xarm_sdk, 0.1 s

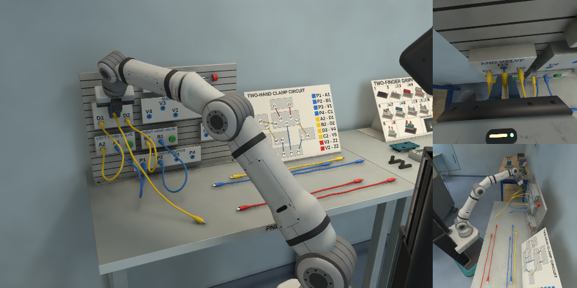R 735 -319 274, 38 -52 -77, -81 -59 0, 12. Base. Camera 149 679 606, 22 -90 -37, -97 -24 0
arm.set_servo_cartesian([735.1, -319.3, 274.3, -180.0, -39.8, -54.2])
arm.set_gripper_position(97)
base.move(0.0, 0.0, 0.0)

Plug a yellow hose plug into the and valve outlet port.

arm.set_servo_cartesian([738.9, -324.4, 274.7, -180.0, -39.9, -54.2])
arm.set_gripper_position(0)
